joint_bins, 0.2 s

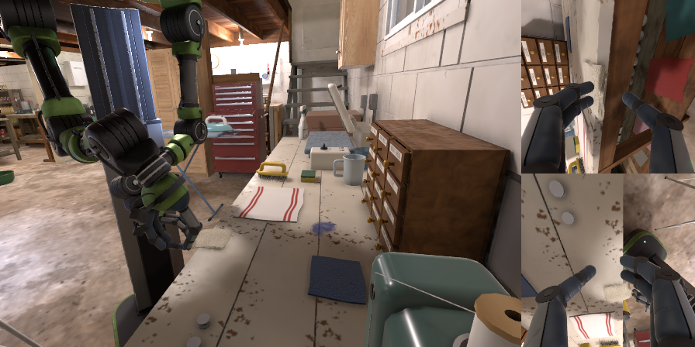R joints -14 27 75 25 -74 150, 629 -32 982, -15 5 -99, -70 -71 7, 34, tips 0 -26 146, 12 25 147, -12 25 147. L joints -56 -1 79 -22 -83 105, 399 39 844, 62 63 -47, -33 -33 -88, 40, tips 0 29 145, 12 -28 147, -12 -28 147. Torso joints 754. Camera 1137 -127 1278, -81 49 -31, 53 85 -5

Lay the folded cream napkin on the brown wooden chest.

128 128 128 128 128 128 69 128 128 128 128 128 128 128 128 128 134 128 127 127 131 123 81 128 128 128 128 128 128 128 128 128 128
